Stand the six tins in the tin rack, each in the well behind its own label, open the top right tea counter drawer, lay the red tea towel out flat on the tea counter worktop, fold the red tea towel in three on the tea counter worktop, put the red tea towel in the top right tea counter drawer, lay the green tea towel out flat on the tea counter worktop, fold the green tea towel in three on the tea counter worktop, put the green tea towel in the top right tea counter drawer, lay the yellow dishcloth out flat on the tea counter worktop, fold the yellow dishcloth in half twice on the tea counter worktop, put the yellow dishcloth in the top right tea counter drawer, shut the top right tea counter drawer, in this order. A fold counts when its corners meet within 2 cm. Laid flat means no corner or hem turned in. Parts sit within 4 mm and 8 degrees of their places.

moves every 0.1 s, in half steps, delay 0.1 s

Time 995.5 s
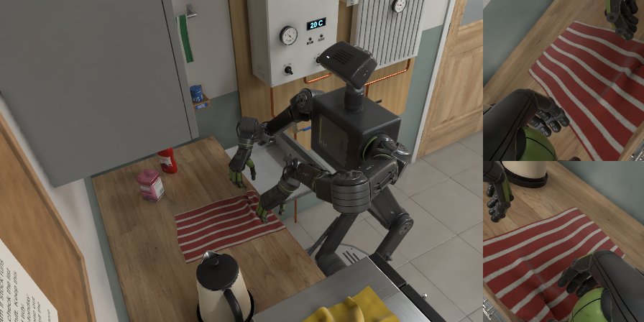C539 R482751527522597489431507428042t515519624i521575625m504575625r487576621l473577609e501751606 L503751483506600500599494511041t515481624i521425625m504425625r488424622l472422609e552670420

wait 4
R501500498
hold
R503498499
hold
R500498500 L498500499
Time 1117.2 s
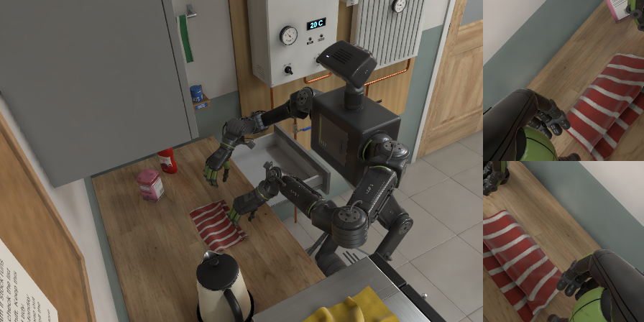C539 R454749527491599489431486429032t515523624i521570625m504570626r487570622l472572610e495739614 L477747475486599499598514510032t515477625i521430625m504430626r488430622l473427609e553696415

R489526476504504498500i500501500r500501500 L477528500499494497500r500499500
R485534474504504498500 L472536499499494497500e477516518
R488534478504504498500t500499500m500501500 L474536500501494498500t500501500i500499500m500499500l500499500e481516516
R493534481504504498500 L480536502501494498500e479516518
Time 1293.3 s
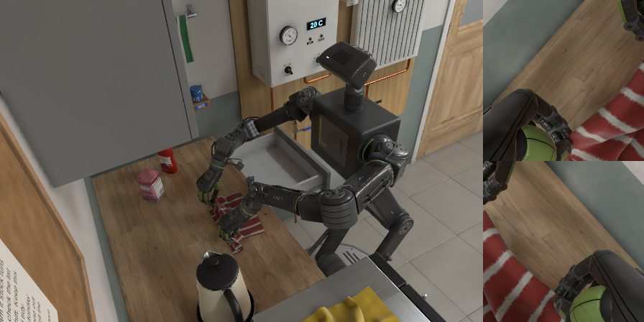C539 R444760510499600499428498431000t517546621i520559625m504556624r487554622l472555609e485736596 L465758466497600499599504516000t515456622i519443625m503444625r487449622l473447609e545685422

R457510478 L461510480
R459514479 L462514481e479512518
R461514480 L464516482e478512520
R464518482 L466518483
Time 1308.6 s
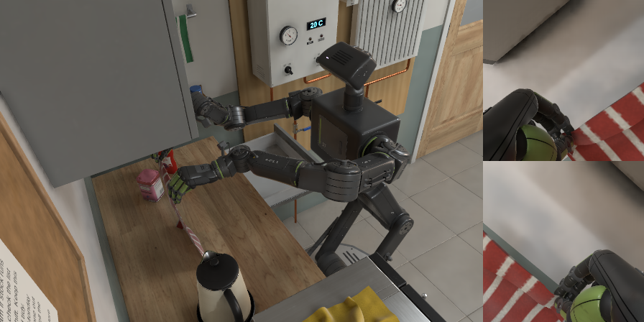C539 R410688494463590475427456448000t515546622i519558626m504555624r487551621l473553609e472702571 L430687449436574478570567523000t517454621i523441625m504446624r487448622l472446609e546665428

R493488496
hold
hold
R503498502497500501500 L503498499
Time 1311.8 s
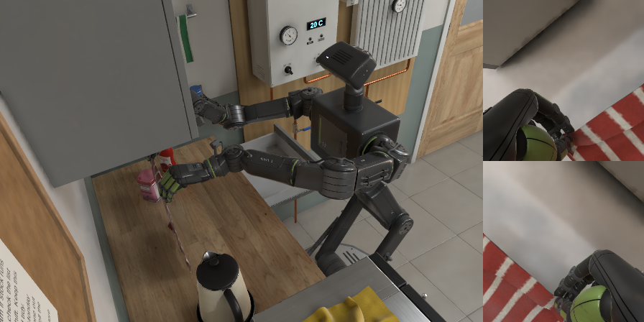C539 R407686492462589474427454450000t515546622i519558626m504555624r487551621l473553609e472701570 L428685447435573477569569523000t517454621i523441625m504446624r487448622l472446609e545665429

hold
hold
hold
hold
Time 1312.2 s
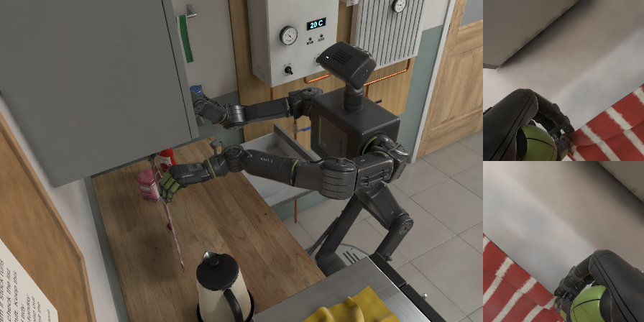C539 R407686492462589474427454450000t515546622i519558626m504555624r487551621l473553609e472701570 L428685447435573477569569523000t517454621i523441625m504446624r487448622l472446609e545665429

hold
R518504509 L517504511501502503500
R533512516499500502500 L532510520
R539516520 L541514521
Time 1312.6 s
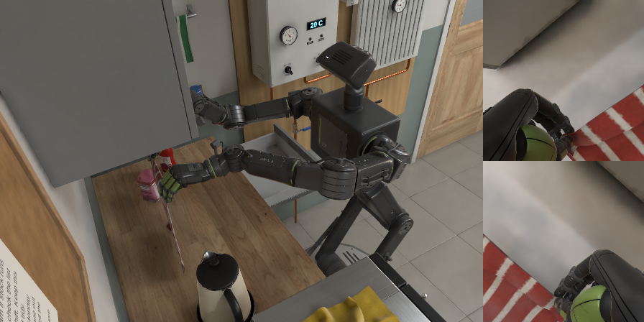C539 R409687493462589474427454450000t515546622i519558626m504555624r487551621l473553609e472704572 L429686449434572478568569523000t517454621i523441625m504446624r487448622l472446609e547666427

R539516520 L539514520
R538516519 L538516519e512502489
R536516518 L536518518e511502490
R536516518 L536518518e511502490
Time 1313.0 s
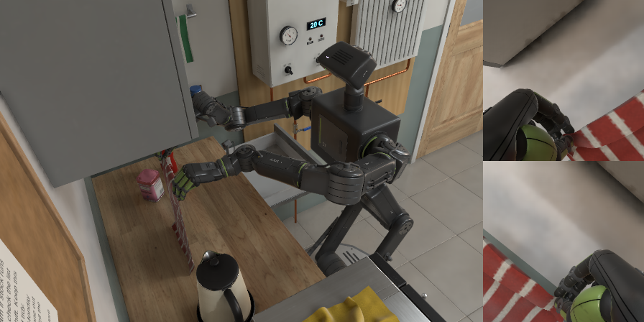C539 R417691497461588474427453450000t515546622i519558626m504555624r487551621l473553609e472710578 L438689453434572478568570523000t517454621i523441625m504446624r487448622l472446609e550666424

R536518518 L536518518e511502490
R536518518 L538518519
R536520518 L538518519
R536518518 L536518518
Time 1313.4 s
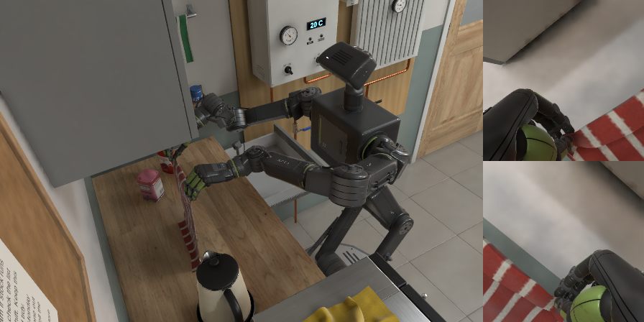C539 R424695501461588474427453450000t515546622i519558626m504555624r487551621l473553609e474714583 L445694457434572478568570523000t517454621i523441625m504446624r487448622l472446609e552667422

R535518515 L534520517500502500500
R534520517 L536520518
R536520518 L537520516e505502496
R536520518 L536520518
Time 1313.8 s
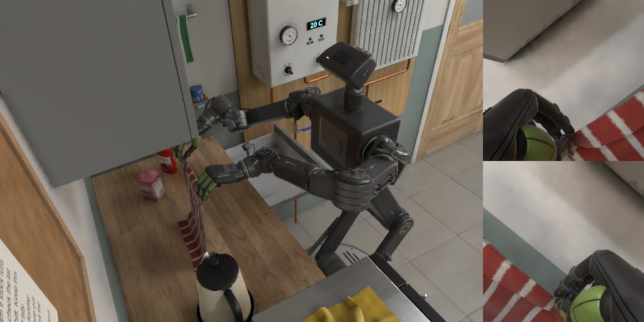C539 R432700505461588474427453450000t515546622i519558626m504555624r487551621l473553609e475719588 L452698460434572479568570522000t517454621i523441625m504446624r487448622l472446609e554668420

R536520518e508512521 L536520518
R535520515e508510521 L536522518
R535520515 L534520517
R536520518 L534520517
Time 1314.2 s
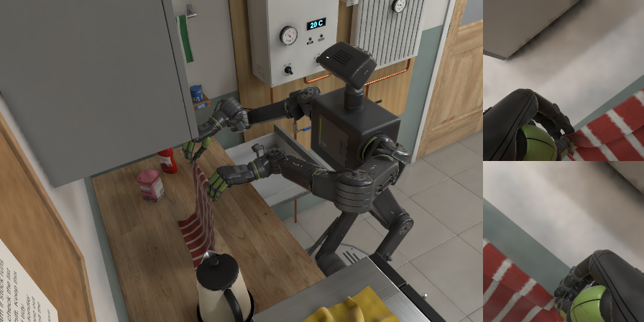C539 R439705508461588473427453450000t515546622i519558626m504555624r487551621l473553609e477722593 L460703464434572478568570522000t517454621i523441625m504446624r487448622l472446609e554669419

R536520518 L537520516
R534518517 L536520518e497504501
R534518517 L536520518e493506503
R534520517 L536520518e493506503
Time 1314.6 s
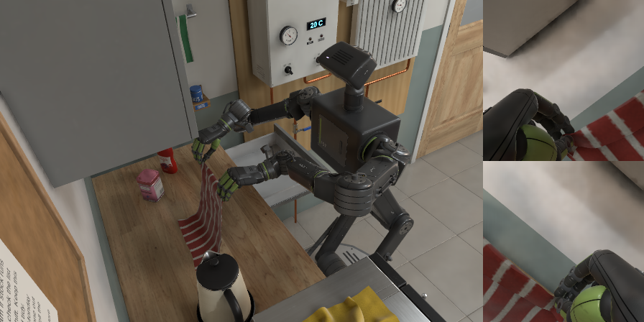C539 R446709512461588473427453450000t515546622i519558626m504555624r487551621l473553609e480725598 L467708468434572478568570522000t517454621i523441625m504446624r487448622l472446609e553671419

R535520515 L534520517
R535522515 L534520517
R529520514 L531520515501500498500
R502512501502500497500 L503512499501500494500
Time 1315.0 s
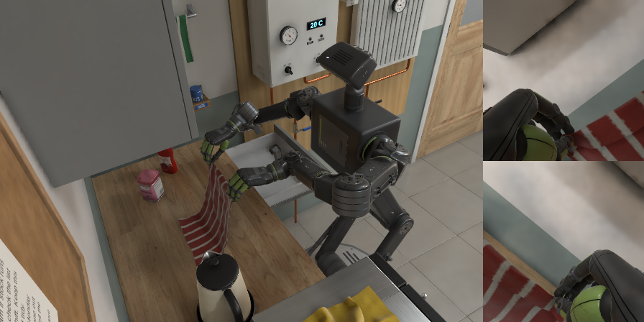C539 R453714515461588473427453450000t515546622i519558626m504555624r487551621l473553609e482728603 L474712471434572479568570522000t517454621i523441625m504446624r487448622l472446609e552673419

R473504486507500493500 L472504485503500492500e503496499
R459500475508500491500 L458500476504500490500
R458502474506500490500 L458502476505500489500
R462502478506500490500 L462502478505500489500
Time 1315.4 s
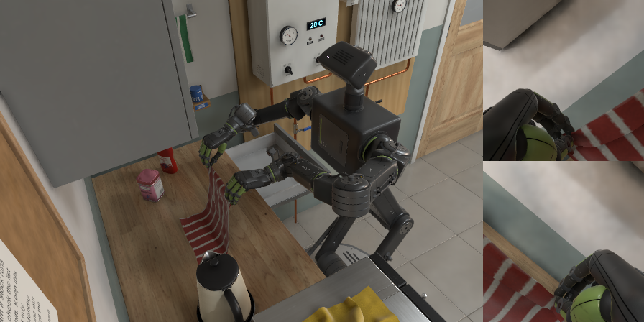C539 R447716513466591477425459448000t515546622i519558626m504555624r487551621l473553609e480726597 L468714468439576480573565524000t517454621i523441625m504446624r487448622l472446609e552673419

R465502481505500492500 L465504481505500489500
R468506483507500493500 L468506483504500490500e495498504
R468510483507500493500 L468510483504500490500
R468518483505500492500 L468518483504500490500
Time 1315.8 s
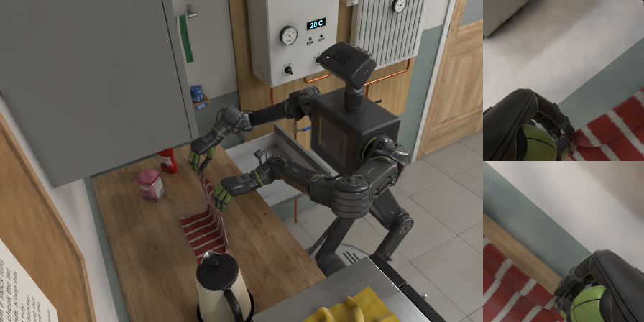C539 R439718509473595482422468446000t515546622i519558626m504555624r487551621l473553609e478724592 L460716464445582482578558526000t517454621i523441625m504446624r487448622l472446609e552672420

R468526483505500492500 L470526484504500490500
R470532484505500492500 L472530485504500490500
R473534483505500492500 L473534486504500490500
R475536487508500491500 L476536485502500489500e484510511
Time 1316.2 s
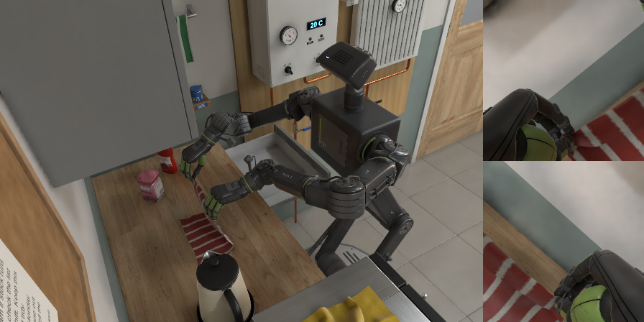C539 R432724505480597486420476445000t515546622i519558626m504555624r487551621l473553609e477724587 L453723461452586485582550527000t517454621i523441625m504446624r487448622l472446609e549676421

R477536488507500493500 L476536485502500489500
R478534486505500492500 L477534488504500490500
R480534487506500490500 L480536490505500489500
R481534488506500490500 L481534488505500489500
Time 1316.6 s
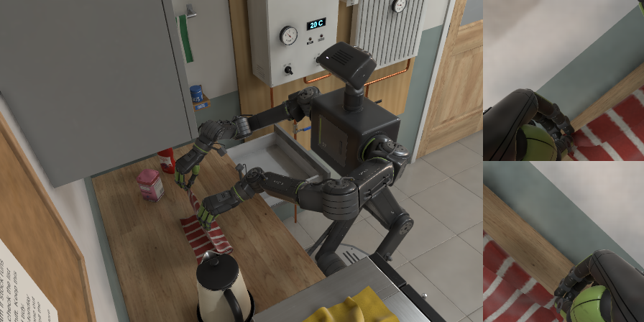C539 R427733502487599491419485443000t515546622i519558626m504555624r487551621l473553609e477725582 L448731458459590487586543528000t517454621i523441625m504446624r487448622l472446609e545679423

R480536490507500493500 L481536488505500489500
R483538489507500493500 L483538489505500489500
R485540490506502490500 L486538492505500489500e481512516
R485542490506502490500 L486540492504500490500
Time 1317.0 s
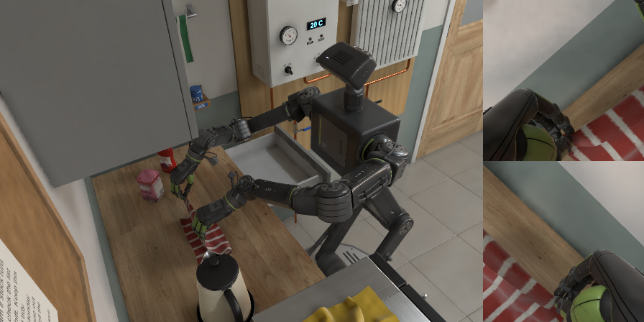C539 R423741500494600497418494443000t515546622i519558626m504555624r487551621l473553609e477725578 L444740456468594490589534530000t517454621i523441625m504446624r487448622l472446609e542682425

R488538493507500493500 L487536494504500490500
R495522497503500495500 L493524496
R500506500501500498500
hold
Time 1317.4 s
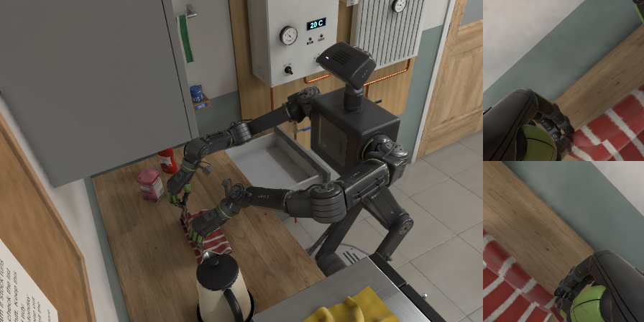C539 R420748499500600500418500443000t515546622i519558626m504555624r487551621l473553609e477725575 L441747455473596492591528530000t517454621i523441625m504446624r487448622l472446609e540684427

hold
hold
L503498499
hold
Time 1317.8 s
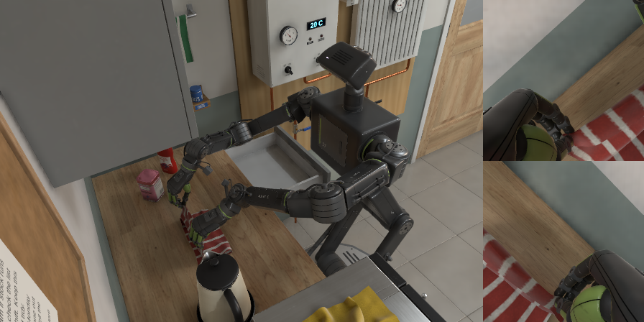C539 R421748499500600500418500443000t515546622i519558626m504555624r487551621l473553609e477725575 L441747455473596492591528530000t517454621i523441625m504446624r487448622l472446609e540684427

hold
hold
R511496505501500498500 L511498505499500497500
R520498510 L521498508499500494500
R523500512502500497500 L524500510500500496500
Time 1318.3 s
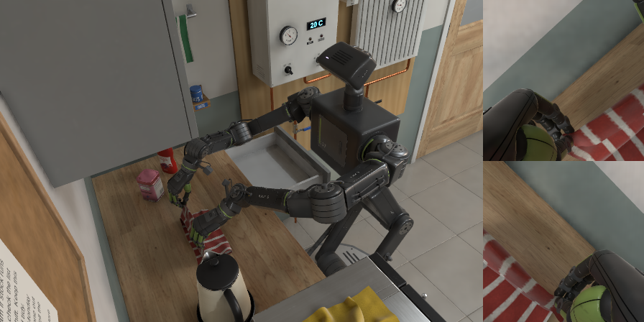C539 R422748500501600501418501443000t515546622i519558626m504555624r487551621l473553609e477726576 L443747455475596492592526530000t517454621i523441625m504446624r487448622l472446609e540684427

R523502512502500497500e500500512 L524500510501498494500
R522502509502500497500 L522502509
R522504509 L521504511500500496500
R520508510501500498500 L522510509501500494500
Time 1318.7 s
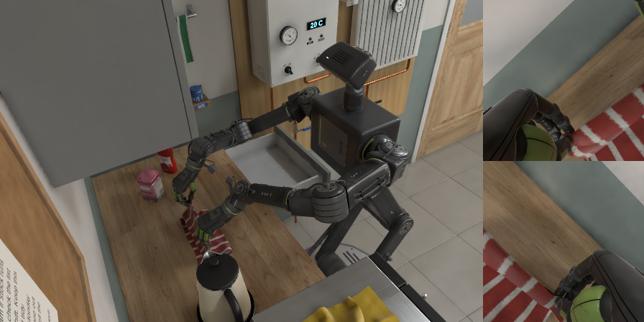C539 R427749502503600502418504443000t515546622i519558626m504555624r487551621l473553609e478727579 L448748458478597492592523531000t517454621i523441625m504446624r487448622l472446609e541683426

R520510510501500498500 L521510508501500494500
R521512508 L518512509503500495500
R518512509501500498500 L516514508502500497500
R511508505 L511508505
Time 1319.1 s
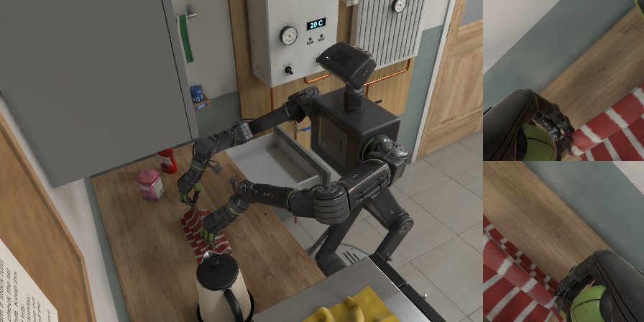C539 R431752504504600503418505443000t515546622i519558626m504555624r487551621l473553609e479729582 L451751460482598494593519531000t517454621i523441625m504446624r487448622l472446609e542684425

R506502501
hold
hold
hold
hold
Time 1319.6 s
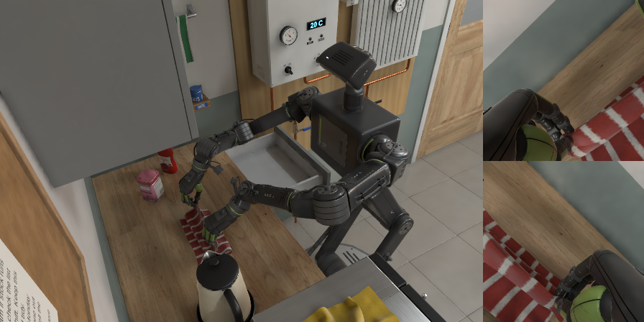C539 R431753504504600503418505443000t515546622i519558626m504555624r487551621l473553609e479729582 L452751460482598494593519531000t517454621i523441625m504446624r487448622l472446609e542684425

hold
hold
hold
R492494495 L494494494e497494505
R481490488 L483490489499500502500e492496509
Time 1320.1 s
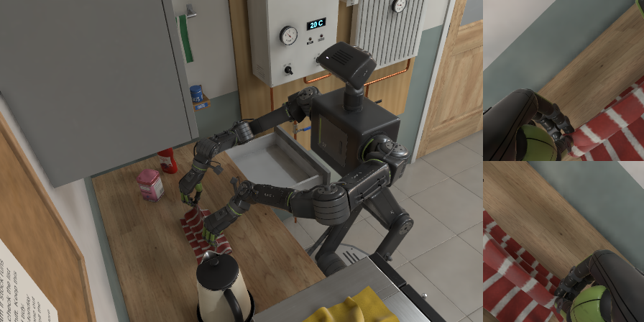C539 R431753504504600503418505443000t515546622i519558626m504555624r487551621l473553609e479729581 L452751460482598494593519531000t517454621i523441625m504446624r487448622l472446609e541684426

R478490486499500502500 L478490486e493500507
R480492487 L478494486501502503500e494504506
R481494486 L481494486500502504500
R481496486 L481494486
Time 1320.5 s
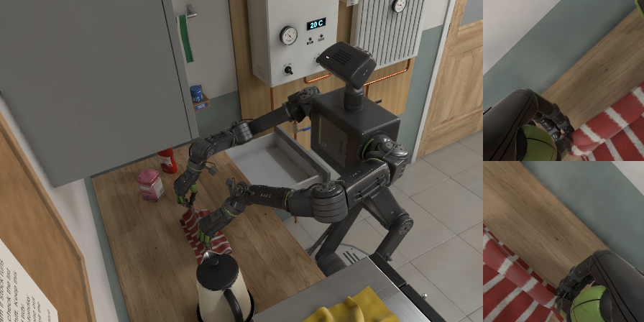C539 R426751501504600502418504443000t515546622i519558626m504555624r487551621l473553609e478727577 L446750457481598494593520531000t517454621i523441625m504446624r487448622l472446609e540684427

R479496485499500502500 L479498485500500504500
R476500485498500503500 L478502486
R476504485 L477504483
R477508483 L477508483499500502500
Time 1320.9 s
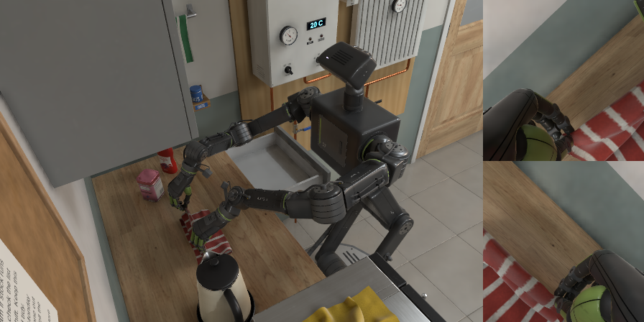C539 R420752498503600502418503443000t515546622i519558626m504555624r487551621l473553609e477725572 L441750453479597493593522530000t517454621i523441625m504446624r487448622l472446609e539686428

R482508487 L484508488
R493506493499500502500 L493506493
R505502503 L506504501
R519502512 L519502512501500498500
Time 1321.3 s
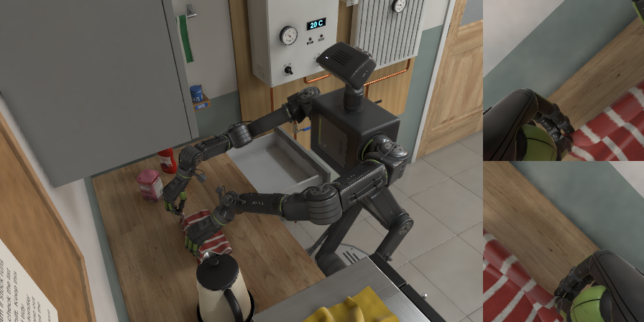C539 R417754495502600501418503443000t515546622i519558626m504555624r487551621l473553609e477725570 L438752451478597493592523530000t517454621i523441625m504446624r487448622l472446609e538688429

R526502519 L527502517
R528502520501500498500 L529502518502500497500e501494498
R527504517 L527504517501502494500e500494500
R525508513501496498500 L522506514501504494500e500496500
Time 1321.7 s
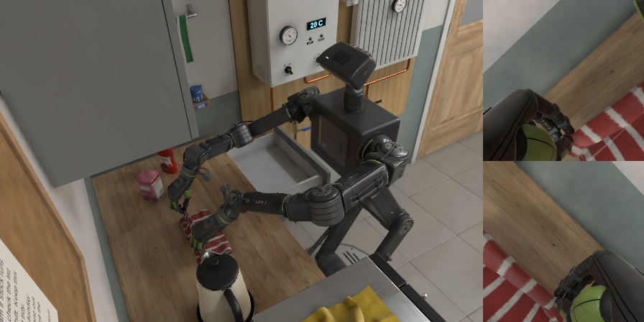C539 R422755499503600502418503443000t515546622i519558626m504555624r487551621l473553609e478728575 L443753454480598494593521530000t517454621i523441625m504446624r487448622l472446609e539687428

R522512514 L522512514501504494500
R522512514500496500500 L521514511500504496500
R523514512500494500500 L521516511501506494500
R521516511500494500500 L521514511503506495500
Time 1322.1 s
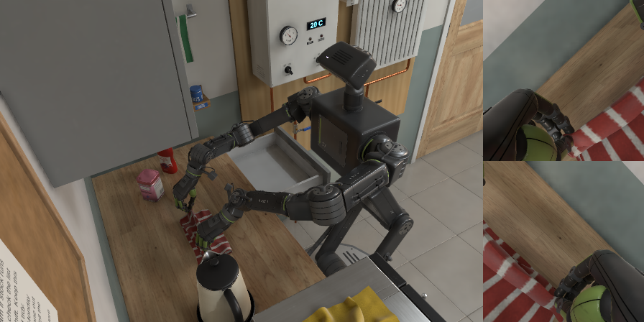C539 R426758502503600502420503441000t515546622i519558626m504555624r487551621l473553609e480731580 L447756457484599495595517527000t517454621i523441625m504446624r487448622l472446609e540687427

R519516512500494500500 L519516512503506495500
R519518512499494502500 L517518511503506492500
R517520511499494502500 L516520508501506491500
R516520508499494502500 L515518507503506492500
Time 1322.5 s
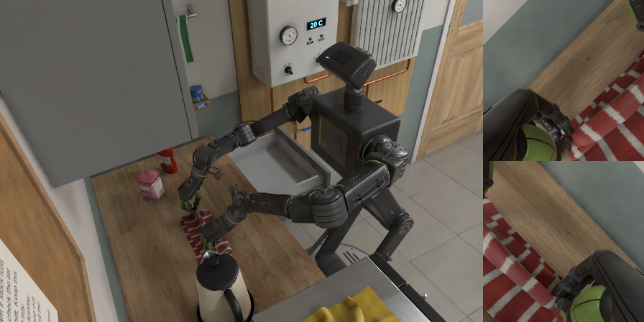C539 R430762504502600502422503437000t515546622i519558626m504555624r487551621l473553609e481734585 L451760460489599498597511523000t517454621i523441625m504446624r487448622l472446609e540688426

R511510505 L511510505
hold
hold
R503498499
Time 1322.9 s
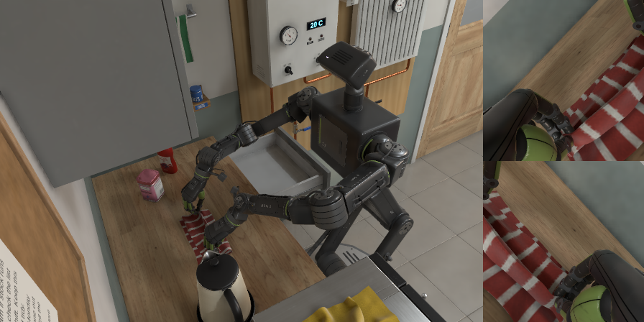C539 R431764505502600501424502435000t515546622i519558626m504555624r487551621l473553609e482735586 L452762460492600499597508521000t517454621i523441625m504446624r487448622l472446609e540689426

hold
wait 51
R496488495 L496488495499500502500
R487478490 L487478490498498503500
R484474488500502500500 L484476488498496503500
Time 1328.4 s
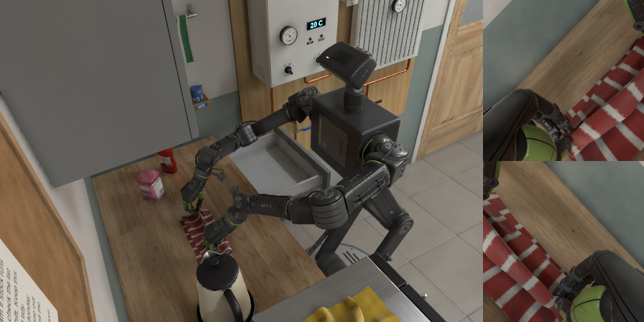C539 R430762504502600501424502435000t515546622i519558626m504555624r487551621l473553609e481734584 L451760459490600498597510522000t517454621i523441625m504446624r487448622l472446609e540688426

R486478489 L484478488498496503500e491490511
R484478488499502502500 L483480489497498505500
R484480488499504502500 L482480487497498505500
R483482485 L481484486500498504500
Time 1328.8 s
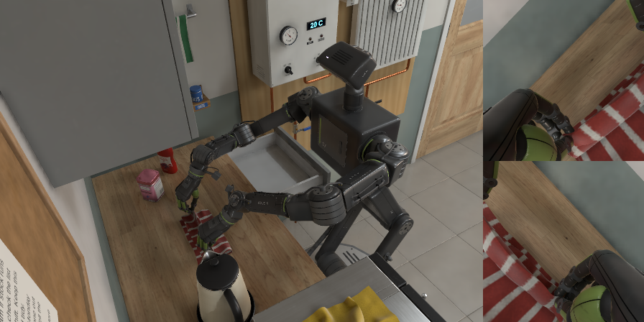C539 R426758501501600501422501437000t515546622i519558626m504555624r487551621l473553609e480731580 L446757457488599496596513524000t517454621i523441625m504446624r487448622l472446609e539686427

R480486483499502502500 L479486485500496504500
R476486482499502502500 L476490482
R474486481499504502500 L474488481498498503500
R476488482 L474490481500498504500
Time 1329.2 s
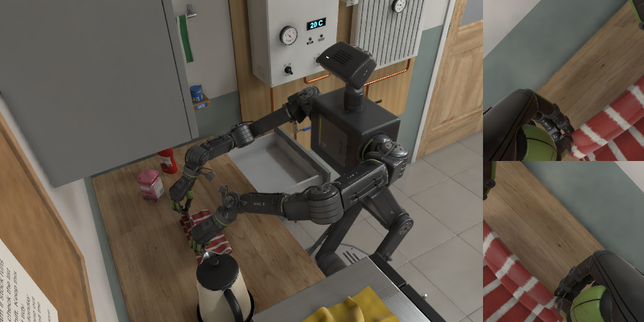C539 R420756497501600500421501439000t515546622i519558626m504555624r487551621l473553609e478728574 L440754453486599495595515526000t517454621i523441625m504446624r487448622l472446609e538687429

R479490485499502502500 L477492483
R487492490 L484494488499498502500
R498496496 L493494493
R508506505 L503502502
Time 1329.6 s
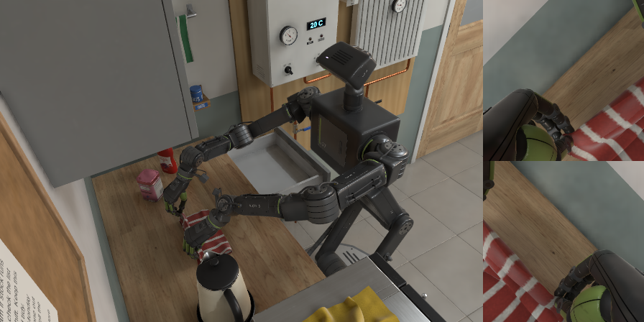C539 R417755495500600500421500439000t515546622i519558626m504555624r487551621l473553609e478726571 L436753450484599495595516527000t517454621i523441625m504446624r487448622l472446609e536688431

R516514512499498502500 L514510508501502498500e499500502
R521520515499496502500 L522518514502504497500
R522520514500496500500 L524520515500504496500
R522522514501496498500 L524522515501504494500
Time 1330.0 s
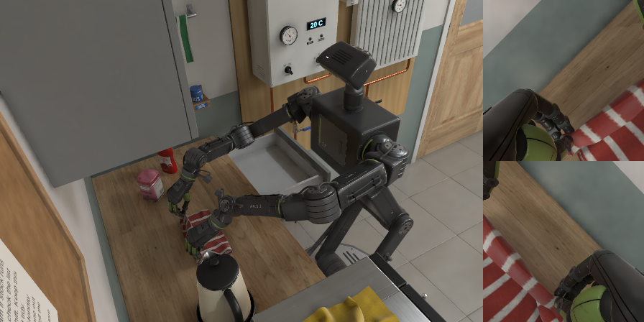C539 R420759498500600500422499438000t515546622i519558626m504555624r487551621l473553609e479730575 L439757452486599496596514525000t517454621i523441625m504446624r487448622l472446609e537689430

R520520513500496500500 L520518513503504492500
R519518514500496500500e503510521 L520518513503504492500
R520516513500496500500 L520518513503504492500
R520518513500496500500 L520518513503504492500
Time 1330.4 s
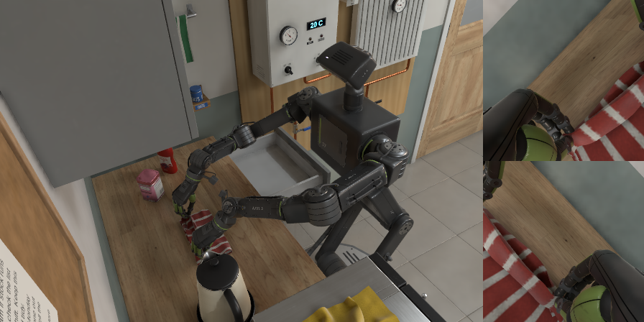C539 R424763500500600500424500435000t515546622i519558626m504555624r487551621l473553609e480733580 L444762455492600498597508522000t517454621i523441625m504446624r487448622l472446609e537690429

R519518512500496500500 L520516513501504494500
R519518512 L521518511501504494500
R519516512500498500500 L520518510500502496500
R514510508 L513510506
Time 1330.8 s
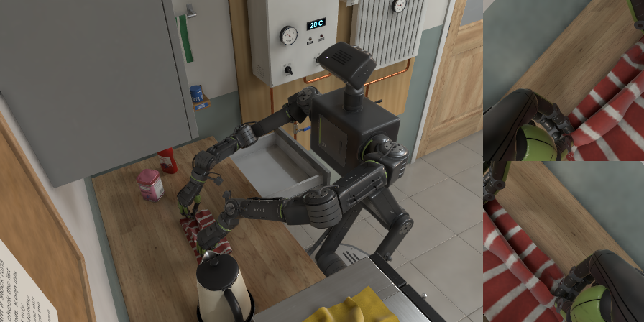C539 R428768503500600500425500434000t515546622i519558626m504555624r487551621l473553609e482736584 L447766458496600499598504520000t517454621i523441625m504446624r487448622l472446609e537691429

hold
hold
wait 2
L503500502
R503500499
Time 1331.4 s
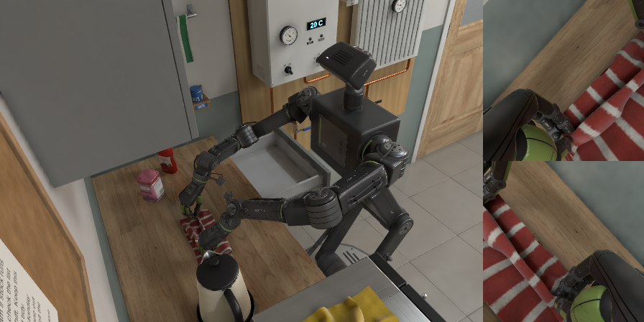C539 R428768503500600500425500434000t515546622i519558626m504555624r487551621l473553609e482736585 L448766458496600499598504520000t517454621i523441625m504446624r487448622l472446609e537692429

L504502500
R503502499 L503502499
L503502499
R502500501 L503502499
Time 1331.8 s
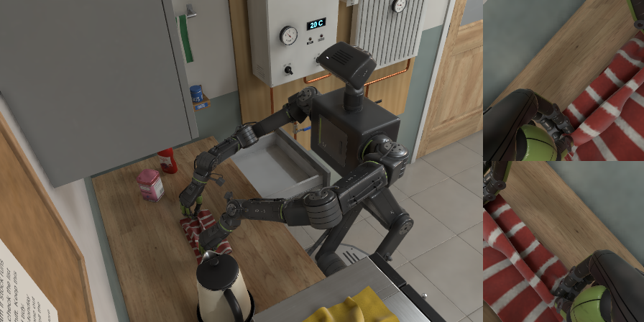C539 R428769503500600500425500434000t515546622i519558626m504555624r487551621l473553609e483736585 L448767458496600499598504520000t517454621i523441625m504446624r487448622l472446609e537692429

R503498502t503519490i501483493l500501500 L504500500t502482491i497516494m500504498r500499500
R505494503t502507497i501490497m500498499r500504500l499504500 L507494500t500493497i498509497m500501500r500496500l500497500
R507492504t500491502i500500499m500505500r500509500l500506500 L507492500t499509502i499500499m500494501r500491500l500494500
R507494504t499485503i499504500m500507501r501509500l500509500 L509494501t499514503i500497500m500492502r500491500
